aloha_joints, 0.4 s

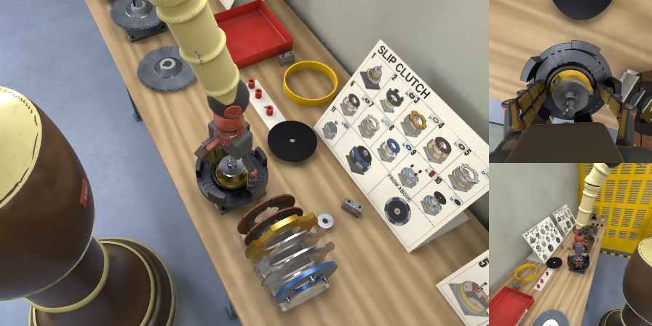R joints -9 33 44 87 0 15 -32, 528 79 69, 0 0 -100, 66 -75 0, 111. Torso joints 408. Base. Camera 506 -465 962, 5 53 -84, 99 -10 0
[-0.155, 0.572, 0.774, 1.525, 0.002, 0.266, -0.563, 0.84, 0.408, 0.000, 0.000, 0.000]

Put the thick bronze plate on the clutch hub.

[-0.155, 0.537, 0.767, 1.548, 0.001, 0.285, -0.562, 0.84, 0.408, 0.000, 0.000, 0.000]
